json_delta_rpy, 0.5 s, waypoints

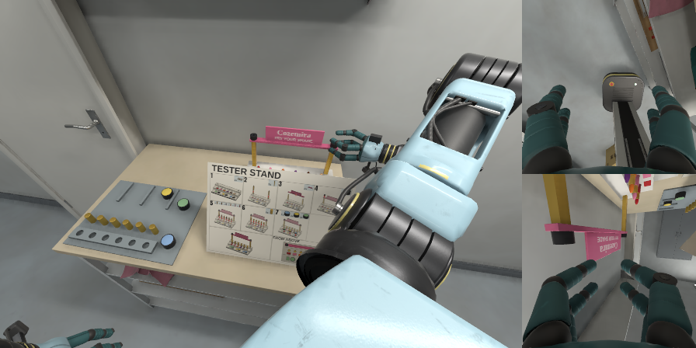R 268 -652 262, 99 10 -10, -10 100 0, 32, tips 19 -24 131, 19 24 131, -19 24 131, -19 -24 131. L 383 149 119, 0 0 -100, 0 -100 0, 112, tips 19 66 131, 19 -66 131, -19 -66 131, -19 66 131. Base. Head -50 45. Camera 104 -65 665, 45 -55 -70, -77 -64 0

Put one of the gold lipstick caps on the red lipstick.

{"right": {"position": {"x": 41.3, "y": -3.2, "z": 96.0}, "rotation": {"roll": -0.1, "pitch": -1.0, "yaw": 1.1}, "grip": 0.29, "index": {"index_x": 0.0, "index_y": -0.1, "index_z": 0.0}, "middle": {"middle_x": 0.0, "middle_y": 0.3, "middle_z": -0.1}, "ring": {"ring_x": 0.0, "ring_y": -0.1, "ring_z": -0.1}}, "left": {"position": {"x": 0.0, "y": -0.3, "z": 0.2}, "rotation": {"roll": -0.1, "pitch": 0.0, "yaw": 0.0}}, "base": {"forward": 0.1, "left": 0.0, "turn_left": 0.0}}
